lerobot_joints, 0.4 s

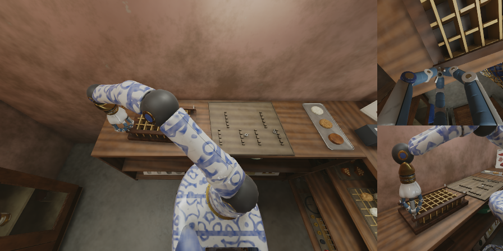R joints -50 51 12 63 -13 67 -150, 394 491 115, 3 -3 -100, -83 -55 -1, 11, tips 0 -15 146, 13 6 146, -9 5 146. Torso joints 497. Base. Head 0 57. Camera 10 151 728, 54 0 -84, 0 -100 0
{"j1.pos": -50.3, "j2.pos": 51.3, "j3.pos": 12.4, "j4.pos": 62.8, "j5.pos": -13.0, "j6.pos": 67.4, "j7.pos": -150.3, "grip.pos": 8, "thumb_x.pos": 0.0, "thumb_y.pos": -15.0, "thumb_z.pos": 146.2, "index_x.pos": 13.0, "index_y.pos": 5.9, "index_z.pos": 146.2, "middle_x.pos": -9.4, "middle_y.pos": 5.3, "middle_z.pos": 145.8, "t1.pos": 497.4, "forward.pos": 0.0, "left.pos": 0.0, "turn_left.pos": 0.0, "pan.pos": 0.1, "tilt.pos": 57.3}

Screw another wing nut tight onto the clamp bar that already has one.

{"j1.pos": -50.4, "j2.pos": 52.2, "j3.pos": 12.4, "j4.pos": 63.2, "j5.pos": -13.2, "j6.pos": 66.2, "j7.pos": -150.0, "grip.pos": 0, "thumb_x.pos": 1.0, "thumb_y.pos": -1.0, "thumb_z.pos": 139.2, "index_x.pos": -2.2, "index_y.pos": -6.3, "index_z.pos": 135.5, "middle_x.pos": -2.4, "middle_y.pos": 0.3, "middle_z.pos": 141.7, "t1.pos": 497.3, "forward.pos": 0.0, "left.pos": 0.0, "turn_left.pos": 0.0, "pan.pos": 0.2, "tilt.pos": 57.2}
